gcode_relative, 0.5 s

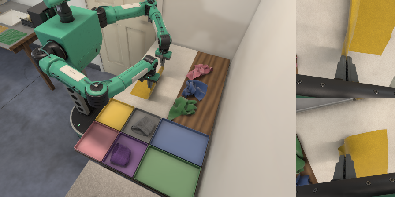R 575 26 136, 0 1 -100, -100 0 0, 2. L 565 276 125, 0 -1 -100, -100 0 0, 2. Base. Camera 894 -695 1013, -26 56 -79, 91 42 0

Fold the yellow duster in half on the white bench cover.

T1 G91 G1 X-21.8 Y0.4 Z-19.4 A-0.1 B-4.5 C0.0 S0.0
T2 G91 G1 X-20.1 Y-0.8 Z-16.8 A-0.1 B-4.3 C-0.1 S4.3
